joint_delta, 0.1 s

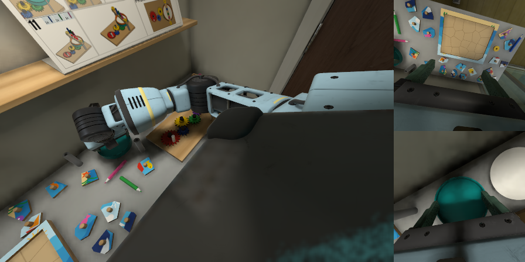R joints 100 25 -79 92 43 -87 -100, 621 -125 788, 46 -12 -88, -25 -97 -1, 99. L joints 117 46 -61 105 94 -116 60, 490 249 1004, 0 0 -100, 0 100 0, 110. Torso joints 347. Base. Head -55 52. Camera 178 -61 1241, 36 -51 -78, -82 -58 0

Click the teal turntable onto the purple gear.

R502500501501501498500510 B500500500
